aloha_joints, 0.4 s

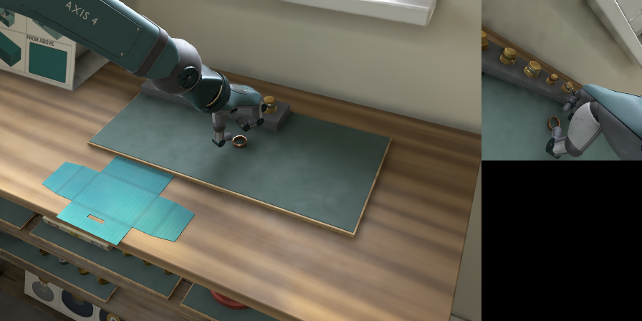R joints 14 33 107 3 0, 634 -123 32, 0 0 -100, 97 -24 0, 21, tips 17 22 106, 17 72 107, 6 43 75. Torso joints 480. Camera 170 -525 584, 53 46 -71, 62 -79 -5
[0.237, 0.578, 1.865, 0.050, 0.001, 0.22, 0.017, 0.022, 0.106, 0.017, 0.072, 0.107, 0.006, 0.043, 0.075, 0.480]

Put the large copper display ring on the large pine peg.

[0.236, 0.623, 1.864, 0.007, 0.002, 0.21, 0.016, 0.022, 0.106, 0.017, 0.072, 0.107, 0.006, 0.044, 0.075, 0.480]
